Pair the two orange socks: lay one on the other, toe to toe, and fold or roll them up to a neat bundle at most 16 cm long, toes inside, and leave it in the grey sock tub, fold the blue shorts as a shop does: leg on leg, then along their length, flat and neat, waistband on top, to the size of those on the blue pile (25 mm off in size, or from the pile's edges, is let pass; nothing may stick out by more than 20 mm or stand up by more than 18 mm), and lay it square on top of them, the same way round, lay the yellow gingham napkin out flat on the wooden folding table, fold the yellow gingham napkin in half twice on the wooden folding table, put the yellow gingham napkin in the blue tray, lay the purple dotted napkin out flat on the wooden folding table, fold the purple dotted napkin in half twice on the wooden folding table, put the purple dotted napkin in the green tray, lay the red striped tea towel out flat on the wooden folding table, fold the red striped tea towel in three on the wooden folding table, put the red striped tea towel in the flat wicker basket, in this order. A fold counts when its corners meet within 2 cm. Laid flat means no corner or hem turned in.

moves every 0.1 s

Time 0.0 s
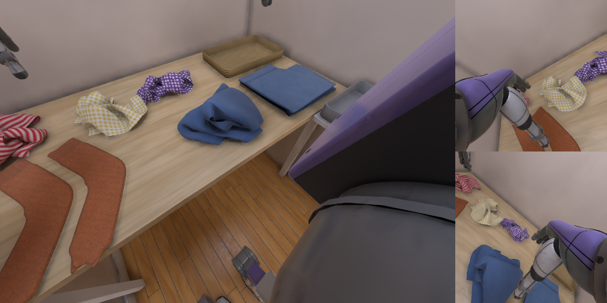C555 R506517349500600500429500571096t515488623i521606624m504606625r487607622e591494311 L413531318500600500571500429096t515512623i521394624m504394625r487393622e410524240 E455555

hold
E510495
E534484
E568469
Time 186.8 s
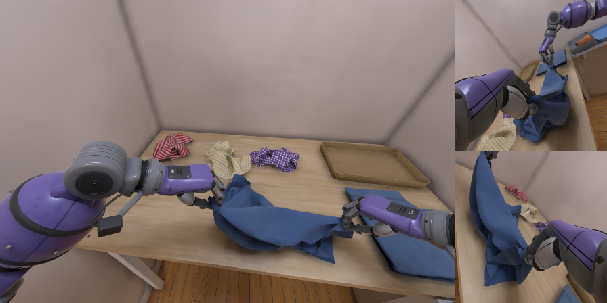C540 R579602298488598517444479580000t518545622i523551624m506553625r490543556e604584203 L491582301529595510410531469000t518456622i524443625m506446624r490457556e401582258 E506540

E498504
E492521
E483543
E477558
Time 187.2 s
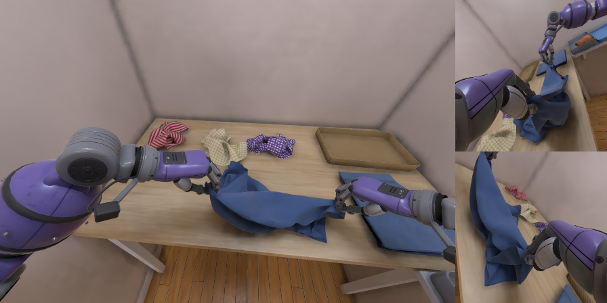C546 R576599302487598516441479578000t518545622i523551624m506553625r490543556e605582209 L488580302529595511411531466000t518456622i524443625m506446624r490457556e400580255 E503546

E479551
hold
hold
hold
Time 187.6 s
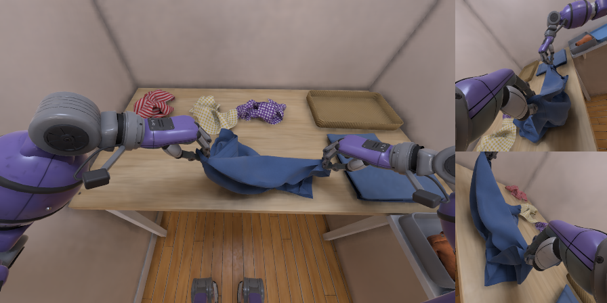C554 R571597309486598516436479574000t518545622i523551624m506553625r490543556e606579217 L484577303528595513414531460000t518456622i524443625m506446624r490457556e398577251 E500554

hold
hold
hold
hold
hold
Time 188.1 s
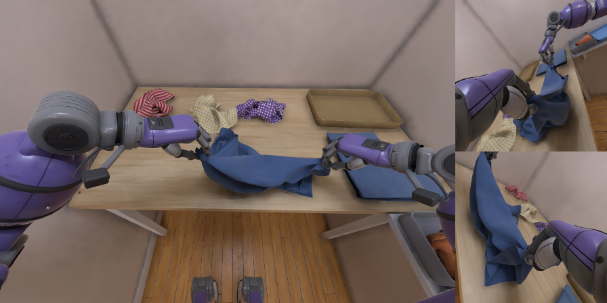C554 R571597309486598516436479574000t518545622i523551624m506553625r490543556e606579217 L484577303528595513414531460000t518456622i524443625m506446624r490457556e398577251 E500554

hold
hold
Rt500514494i499493497m500491496
Rt499502498i500503500m500501498r500499503
Rt497483501i502516501m501515500r500497507
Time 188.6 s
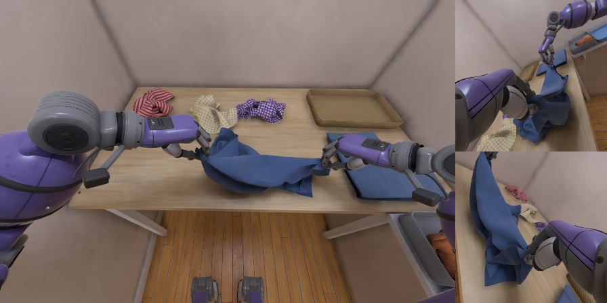C554 R571597309486598516436479574000t518545622i523552624m506554625r490543557e606579217 L484577303528595513414531460000t518456622i524443625m506446624r490457556e398577251 E500554

Rt497472502i502521501m500523500r500499507
Rt498473502i500522500m500522501r500499506
Rt499486501m500511500r500499504
Ri499506500m500502500
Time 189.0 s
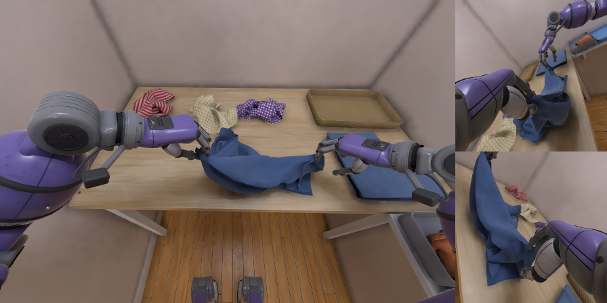C554 R571597309486598516436479574044t515517624i524576625m506578625r490540565e606579217 L484577303528595513414531460000t518456622i524443625m506446624r490457556e398577251 E500554

hold
hold
Ri500499500
hold
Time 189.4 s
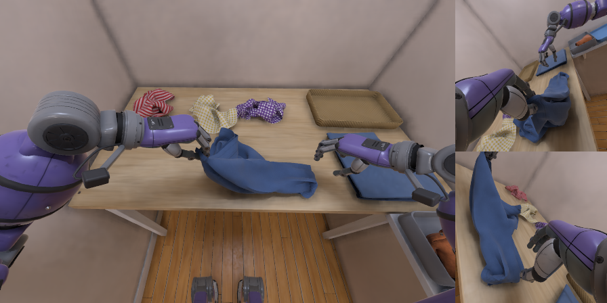C554 R571596309486598516436479574046t515516624i524577625m506577625r490540566e606579217 L484577303528595513414531460000t518456622i524443625m506446624r490457556e398577251 E500554

hold
hold
hold
hold
hold
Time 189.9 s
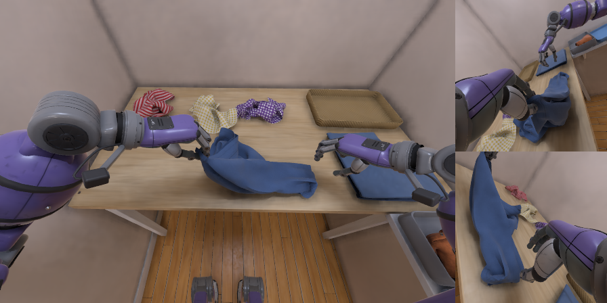C554 R571597309486598516436479574045t515516625i524577625m506577625r490540566e606579217 L484577303528595513414531460000t518456622i524443625m506446624r490457556e398577251 E500554

R503492504499504499500
R506483508498507498500
R505476512497510498500e510491520
R501474517495513497500e512488529
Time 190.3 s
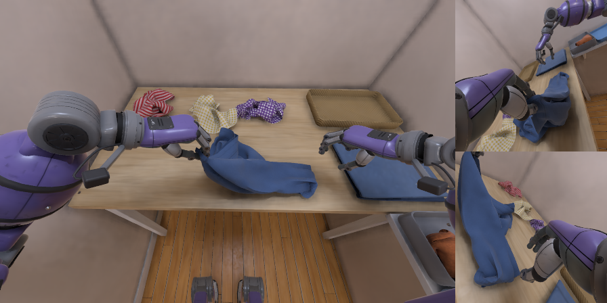C554 R573590312490599514443483580045t515516625i524577625m506577625r490540566e609577222 L484577303528595513414531460000t518456622i524443625m506446624r490457556e398577251 E500554

R490479521494513497500
R479485523494512497500
R470493524494510498500
R465496526494510498500e486502554
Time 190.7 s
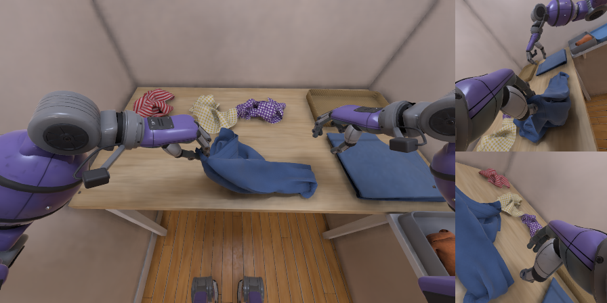C554 R566584321496600505458493590045t515516625i524577625m506577625r490540566e612571240 L484577303528595513414531460000t518456622i524443625m506446624r490457556e398577251 E500554

R462497526494509498500e475508556
R461497525494509498500e469508553
R461498525494509498500e465505551
R460498525494509498500
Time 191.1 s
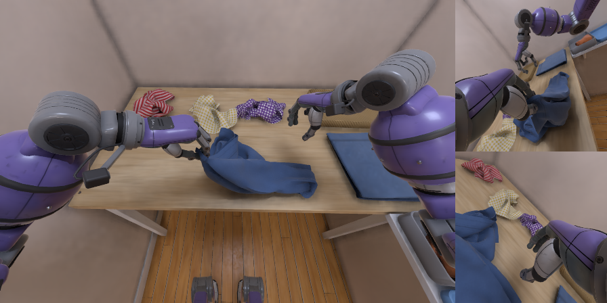C554 R550583331499600496471504596045t515516625i524577625m506577625r490540566e599574263 L484577303528595513414531460000t518456622i524443625m506446624r490457556e398577251 E500554

R460498525494509498500
R461497525494509498500
R463499523495509498500
R464501522495509498500
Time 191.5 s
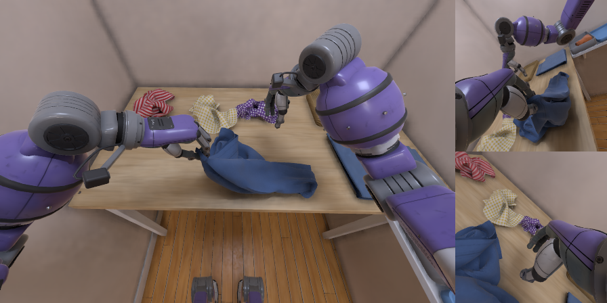C554 R533582342501599486484514598045t515516625i524577625m506577625r490540566e582572281 L484577303528595513414531460000t518456622i524443625m506446624r490457556e398577251 E500554

R468503518495507499500
R471505514495506500500
R474508511496505500500
R476510509497505500500
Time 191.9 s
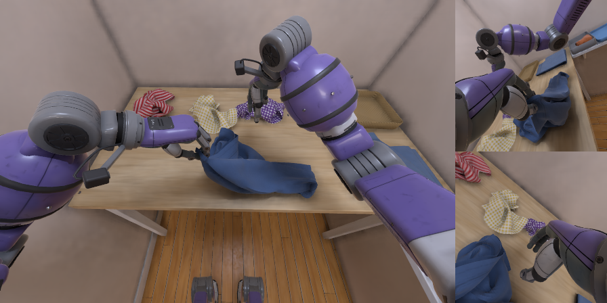C554 R520585348501598478494522597045t515516625i524577625m506577625r490540566e568570289 L484577303528595513414531460000t518456622i524443625m506446624r490457556e398577251 E500554

R476512508496504500500
R476512508496504500500e482493509
R476511508496504500500e485489510
R476510508496504500500e486487510
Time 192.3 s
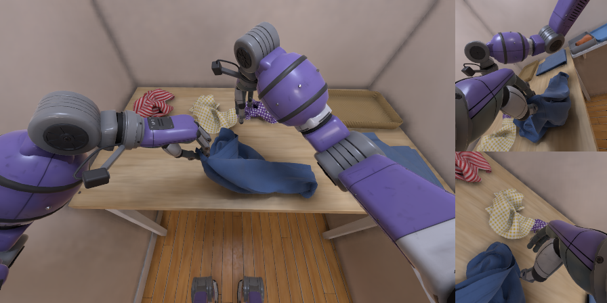C554 R510589351500596472501528596045t515516625i524577625m506577625r490540566e559566293 L484577303528595513414531460000t518456622i524443625m506446624r490457556e398577251 E500554

R477510508496504500500e485486510
R477510508497504500500e484486509
R482508506498504500500e487489506
R488506504498503501500e490492504
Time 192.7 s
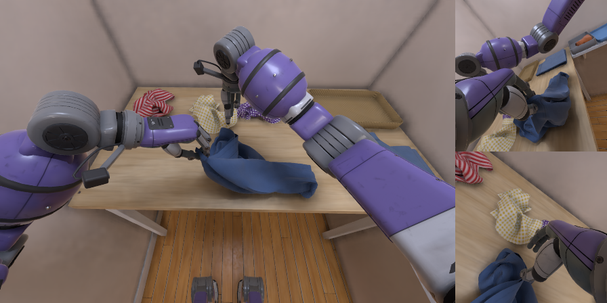C554 R500593354498594467506533594045t515516625i524577625m506577625r490540566e553561297 L484577303528595513414531460000t518456622i524443625m506446624r490457556e399577251 E500554

R494503503
R498501501
hold
hold
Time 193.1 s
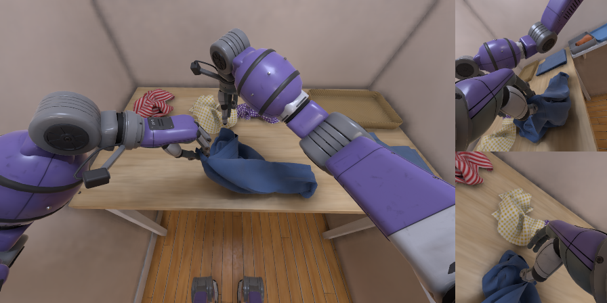C554 R499595354497594466507534594045t515516625i524577625m506577625r490540566e551560297 L484577303528595513414531460000t518456622i524443625m506446624r490457556e398577251 E500554

hold
hold
R500503500
R499507499500501500500e503499501
R498512498500502500500e505499501
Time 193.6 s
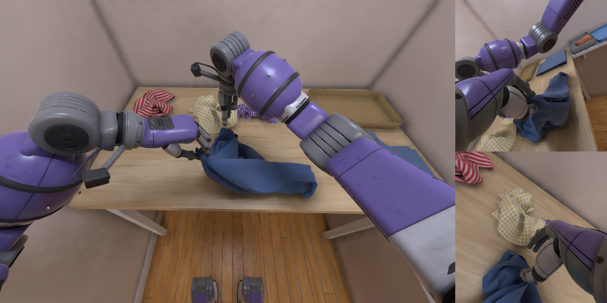C554 R498596354497594466508534594045t515516625i524577625m506577625r490540566e552560297 L484577303528595513414531460000t518456622i524443625m506446624r490457556e398577251 E500554

R499515498500503500500e503503499
R498516497
R498517496500502500500
R498516496500502500500
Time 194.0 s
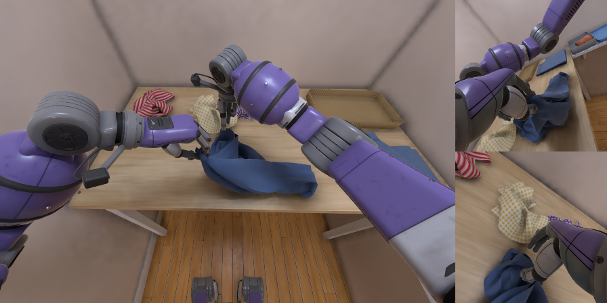C554 R498603353496594466511534593045t515516625i524577625m506577625r490540566e552562296 L484577303528595513414531460000t518456622i524443625m506446624r490457556e398577251 E500554

R499514497
R500512497
R500512496
R500512496
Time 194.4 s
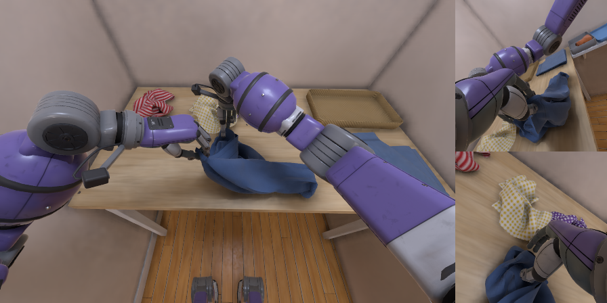C554 R497608352496594466512534593045t515516625i524577625m506577625r490540566e553565295 L484577303528595513414531460000t518456622i524443625m506446624r490457556e398577251 E500554

R500512496
R500510497
R500507497
hold
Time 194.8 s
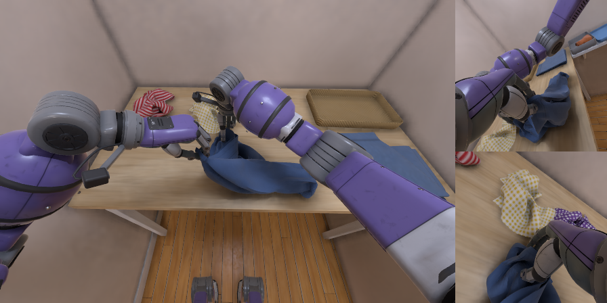C554 R497612350496594466512534593045t515516625i524577625m506577625r490540566e553567293 L484577303528595513414531460000t518456622i524443625m506446624r490457556e398577251 E500554

R500501500
hold
hold
Rt500503500i500498500m500498500
Rt500505500i500496500m500496500
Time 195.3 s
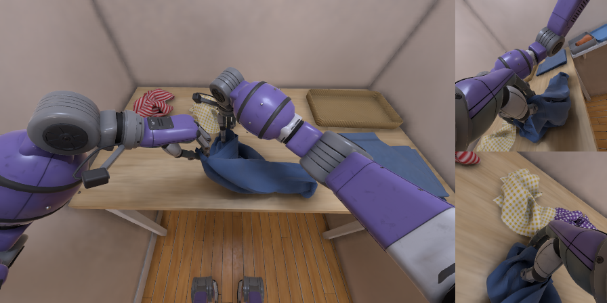C554 R497613350496594466512534593043t515518625i524576625m506576625r490540566e553567293 L484577303528595513414531460000t518456622i524443625m506446624r490457556e398577251 E500554

Rt500505500i500495500m500496500
Rt500505500i500496500m500496500
Rt500504500i500496500m500496500
Rt500505500i500496500m500496500
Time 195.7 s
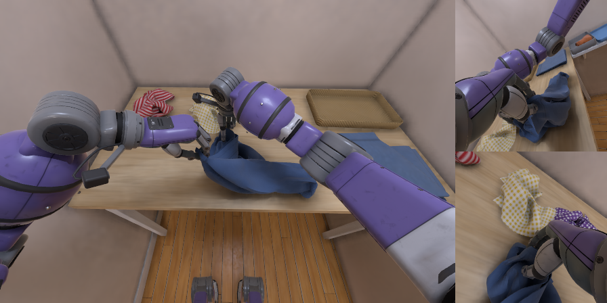C554 R497613350496594466512534593031t515524625i523570625m506570625r490540566e553567293 L484577303528595513414531460000t518456622i524443625m506446624r490457556e398577251 E500554

Rt500505500i500496500m500496500
Rt500505500i500496500m500496500
Rt500505500i500496500m500496500
Rt500505500i500496500m500496500
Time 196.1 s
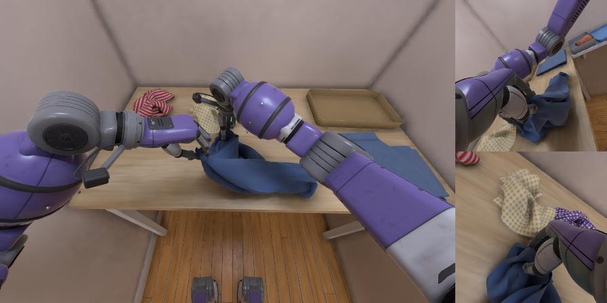C554 R497613350496594466512534593020t515530625i524565625m506565625r490540566e553567293 L484577303528595513414531460000t518456622i524443625m506446624r490457556e398577251 E500554

Rt500505500i500496500m500496500
Rt500505500i500496500m500496500
Rt500505500i500496500m500496500
Rt500505500i500495500m500496500
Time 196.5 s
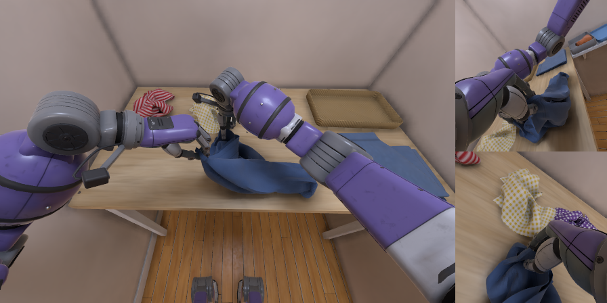C554 R497613350496594466512534593009t515536625i524560625m506560625r490540566e553567293 L484577303528595513414531460000t518456622i524443625m506446624r490457556e398577251 E500554

Rt500505500i500495500m500496500
Rt500505500i500495500m500496500
Rt500505500i500495500m500495500
Rt500507500i500494500m500495500
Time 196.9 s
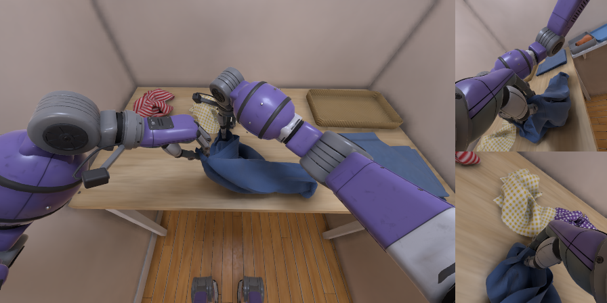C554 R497613350496594466512534593000t515540625i524555626m506556626r490540566e553567293 L484577303528595513414531460000t518456622i524443625m506446624r490457556e398577251 E500554

Ri500494499m500495500
Ri499492498m500494499
Rt500504498i499493498m500493499
Rt500504498i499496499m500492499
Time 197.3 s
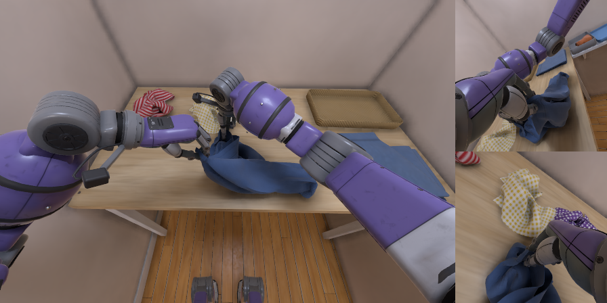C554 R497613350496594466512534593000t515538626i525551626m507552627r490540566e553567293 L484577303528595513414531460000t518456622i524443625m506446624r490457556e398577251 E500554

Rt501516496i498494498m499494497r500500499
Rt502526491i497491496m499492494r500500497
Rt503534487i495487495m498488492
Rr500500497
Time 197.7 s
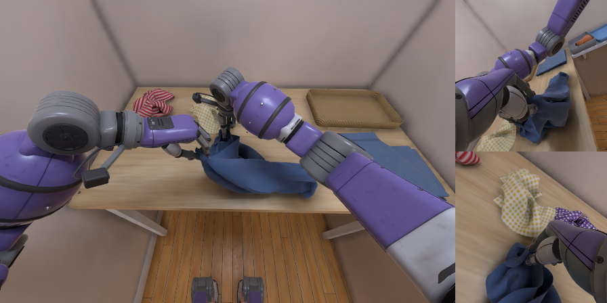C554 R497613350496594466512534593000t513542626i523552626m502552626r490540563e553567293 L484577303528595513414531460000t518456622i524443625m506446624r490457556e398577251 E500554

Rr500500497
hold
Ri498485494r500501497
hold
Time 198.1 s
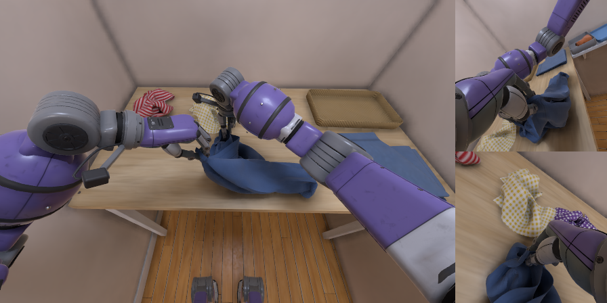C554 R497613350496594466512534593000t512542626i524551626m501552626r490541559e553567293 L484577303528595513414531460000t518456622i524443625m506446624r490457556e398577251 E500554

Rr500501497
hold
Rr500501498
Ri495488495
Rr500501499
Rr500501499
hold
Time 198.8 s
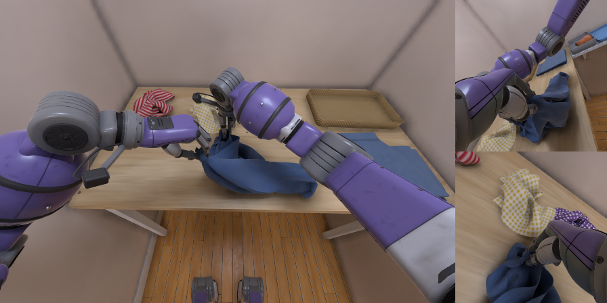C554 R497613350496594466512534593000t512542625i525550626m501552626r490543556e553567293 L484577303528595513414531460000t518456622i524443625m506446624r490457556e398577251 E500554

hold
R502493499501500500500 L498498501
R505486498503500499500 L497496502
R508477498505500499500 L496494504
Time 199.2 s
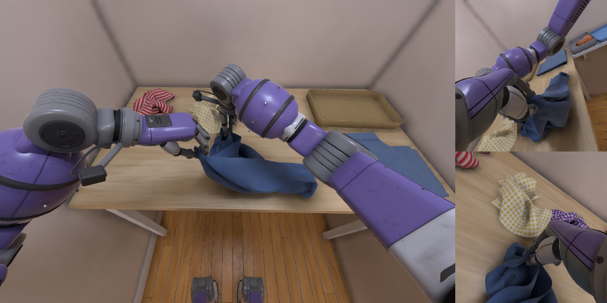C554 R499609350496595469512531594000t512542625i525550626m501552626r490543556e555567293 L483576304528595513414531460000t518456622i524443625m506446624r490457556e398577251 E500554

R510472497505500499500 L494492505
R510469497505500499500e516491503 L494491506
R510468497506500499500e515490503 L494490506
R511467497506500499500e514490502 L494490506
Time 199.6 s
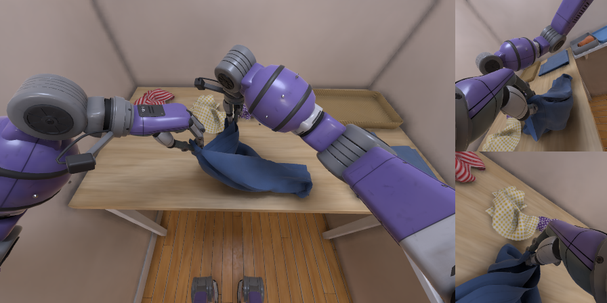C554 R503595349497597478512522597000t512542625i525550626m501552626r490543556e561564294 L480572306528595513414531460000t518456622i524443625m506446624r490457556e397574253 E500554

R511468496505500500500e513491502 L493490507
R511470496506499499500 L494489507
R513470495506499499500 L495487508501499499500
R515471494506498500500 L495484508501499498500
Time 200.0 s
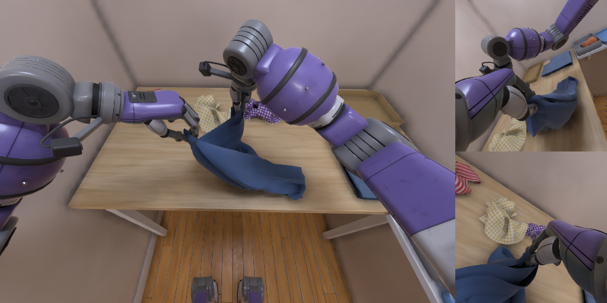C554 R509582347498599487511513598000t512542625i525550626m501552626r490543556e567561295 L478567310529595514414532460000t518456622i524443625m506446624r490457556e397572256 E500554

R516471493507498500500 L495482508501499497500
R516472493507498499500 L495482509501499497500
R516471493507498499500e519488499 L495482509501499497500
R517471493507497499500e524480499 L495481509502498497500
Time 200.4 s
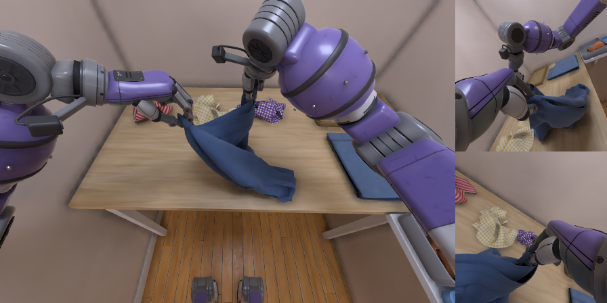C554 R516570344499600498508502600000t512542625i525550626m501552626r490543556e575557294 L476559313533593516416537459000t518456622i524443625m506446624r490457556e396569259 E500554

R517472493507497499500e527474498 L495482508
R517471493507498499500e526473497 L495482508501499498500
R517471493507498500500e522479496 L495482509501499497500
R516472493507498500500e518486494 L496483509502499497500
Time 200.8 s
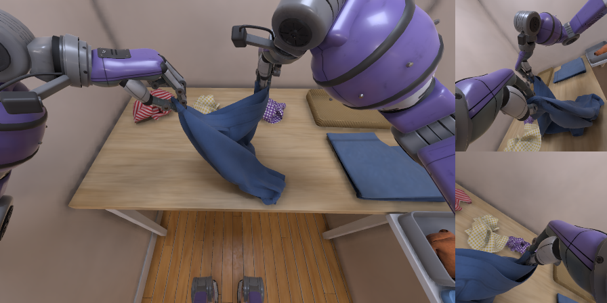C554 R523558342499600509505491599000t512542625i525551626m501552626r490543556e586547293 L474552317536591518419540458000t518456622i524443625m506446624r490457556e396567262 E500554

R516471493507497499500e520482493 L496482509502499497500
R516471493507497499500e522477492 L496481509501499497500
R517472492507498500500e521481490 L495482509501498497500
R516472493507498500500 L495481508502498497500
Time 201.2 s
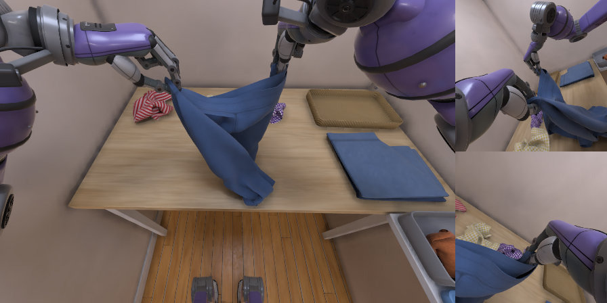C554 R530546339500598520501480598000t512542625i525551626m501552626r490543556e594539289 L472544321539589521421545458000t518456622i524443625m506446624r490457556e397565266 E500554

R516470494508498500500 L494478508502499497500
R513471494508498500500 L494476508501499497500
R511470495508498500500 L494472508501499497500
R509469495508498500500 L494470507502499497500
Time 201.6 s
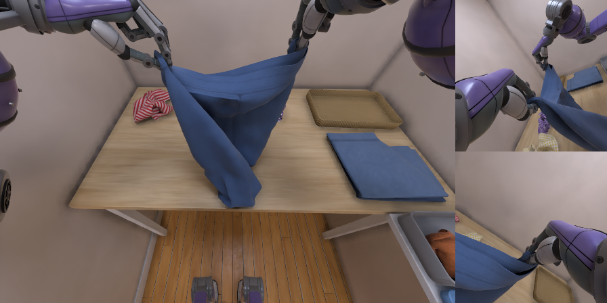C554 R535533338499595532498468595000t512542625i525551626m501552626r490543556e600535286 L470533325543587524424549458000t517456622i524443625m506446624r490457556e397560270 E500554

R508468496508498500500 L494468506502499497500
R508469496508498500500 L495469506502499497500
R508468496508498500500 L495468506502499497500
R509467495508498501500 L494467507502499497500
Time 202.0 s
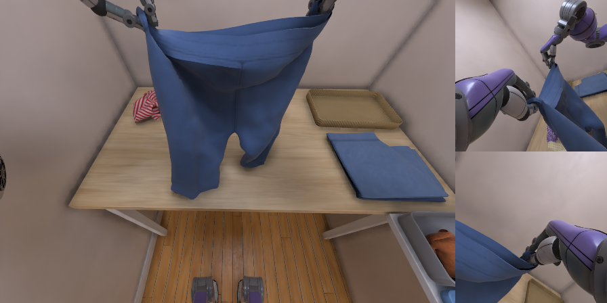C554 R539519336497590543495457590000t512542625i525551626m501552626r490543556e602530284 L468519328547584527427554458000t517456622i524443625m506446624r490457556e398553275 E500554

R509468495508498501500e507487494 L494468507502499497500
R508468495508499500500e507487494 L494469506502500496500
R508467495509499500500 L494468506502499496500
R508467495509498501500 L494467507502499497500
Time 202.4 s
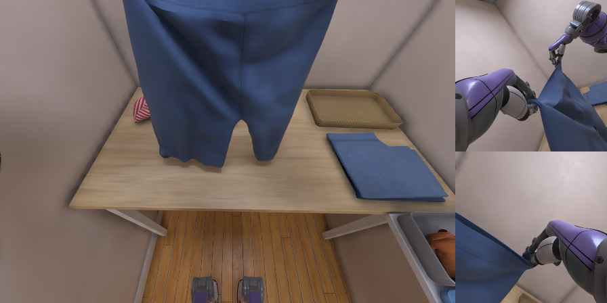C554 R542505335496584554494446584000t512543625i525551626m501552626r490543556e605525282 L465505331551581530430559459000t517456622i524443625m506445624r490457556e400546280 E500554

R509472495508498500500 L495472507501499497500
R509475496507499500500 L495475505
R507482497505499500500i495486494 L495481504501499498500
R504490499 L495490503i497511496
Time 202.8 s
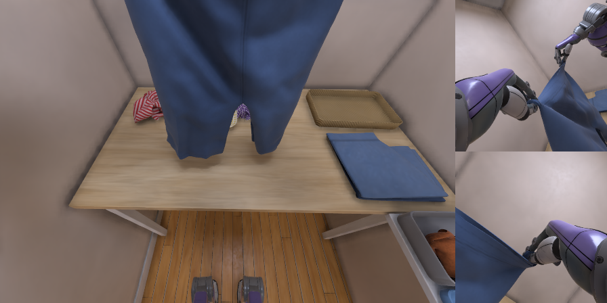C554 R544495333494579561492438578000t513543625i525551626m501552626r490543556e606522280 L464496333553579531432561460000t518455622i525442625m506445625r490457556e402539284 E500554

L496497501
hold
hold
hold
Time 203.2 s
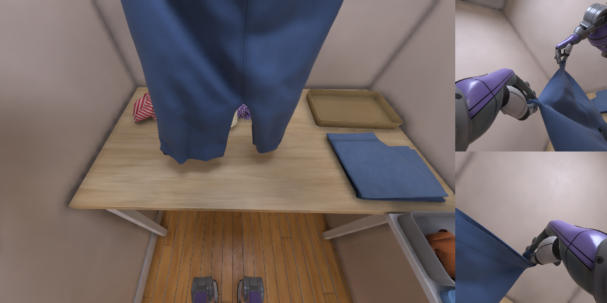C554 R544495333494579561492438578000t513543625i524552626m501552626r490543556e606522280 L464496333553579531432562460000t518455622i525442625m506444625r490457556e402539284 E500554

hold
E500493
E500472
E500446
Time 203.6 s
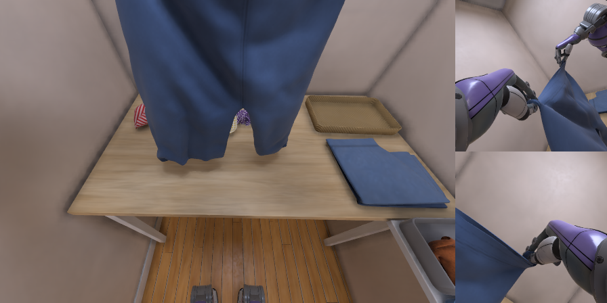C551 R544496332494579561492438578000t513543625i524552626m501552626r490543556e606523279 L464497332554579531432562460000t518455622i525442625m506444625r490457556e402540283 E500551

E500428
E500433
E500456
hold
